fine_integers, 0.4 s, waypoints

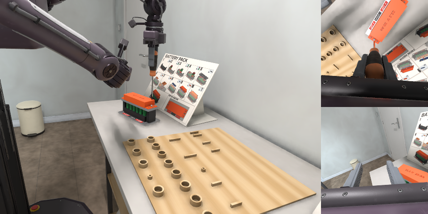R 362 -81 252, 0 100 -9, 97 -2 -26, 52. L 524 -49 265, 1 1 -100, 52 85 1, 29. Base. Camera 326 -893 389, 26 91 -34, 97 -26 5
36157,-8110,25152,-13957,-10656,-9785,5162,52370,-4889,26488,8448,30218,107,2891,0,0,0

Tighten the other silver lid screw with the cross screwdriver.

36159,-8118,25154,-13956,-10652,-9785,5162,52328,-4941,24234,8460,30222,114,0,8,-4,0
